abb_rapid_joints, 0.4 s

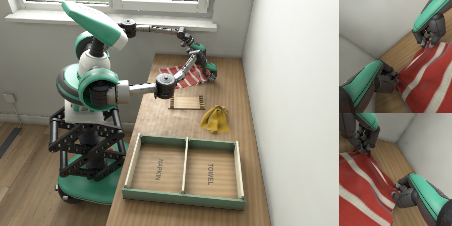R joints 102 6 -84 55 58 -61 42, 726 42 16, 2 0 -100, 98 21 2, 0, tips 18 48 120, 20 62 126, 3 57 125, -12 53 122, -27 55 109. L joints 108 43 -94 70 89 -43 4, 741 214 33, 11 -5 -99, -91 40 -12, 0, tips 16 -50 120, 21 -58 126, 5 -46 121, -13 -49 121, -27 -51 110. Torso joints 126. Base. Camera 96 -1254 975, 22 72 -66, 96 -28 0
T_ROB_R: MoveAbsJ [101.8,5.8,-84.3,54.5,58.5,-61.5,42.3], vmax, fine, tool0;
T_ROB_R: g_MoveTo 0.0;
T_ROB_R: Set_thumb [18.4,47.9,119.8];
T_ROB_R: Set_index [20.0,61.7,126.2];
T_ROB_R: Set_middle [3.1,56.7,124.7];
T_ROB_R: Set_ring [-12.2,53.2,121.9];
T_ROB_R: Set_little [-27.4,55.3,109.2];
T_ROB_L: MoveAbsJ [107.9,43.0,-94.3,69.7,89.2,-43.0,4.0], vmax, fine, tool0;
T_ROB_L: g_MoveTo 0.0;
T_ROB_L: Set_thumb [15.7,-50.1,120.3];
T_ROB_L: Set_index [21.4,-58.2,126.2];
T_ROB_L: Set_middle [4.7,-46.0,120.9];
T_ROB_L: Set_ring [-12.6,-48.9,121.5];
T_ROB_L: Set_little [-27.1,-50.9,109.5];
Set_torso [126.0];
Set_base [0.0,0.0,0.0];

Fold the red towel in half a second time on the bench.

T_ROB_R: MoveAbsJ [101.8,7.1,-84.4,56.9,57.3,-60.7,43.2], vmax, fine, tool0;
T_ROB_R: Set_thumb [20.4,74.9,103.8];
T_ROB_R: Set_index [20.0,34.7,115.1];
T_ROB_R: Set_middle [5.1,45.7,119.6];
T_ROB_R: Set_ring [-12.2,52.7,121.9];
T_ROB_R: Set_little [-27.5,53.3,109.2];
T_ROB_L: MoveAbsJ [108.4,44.0,-94.2,71.4,88.4,-43.1,5.1], vmax, fine, tool0;
T_ROB_L: Set_thumb [20.4,-77.5,102.2];
T_ROB_L: Set_index [19.4,-32.0,114.0];
T_ROB_L: Set_middle [4.8,-43.7,119.6];
Set_base [0.1,0.0,0.0];
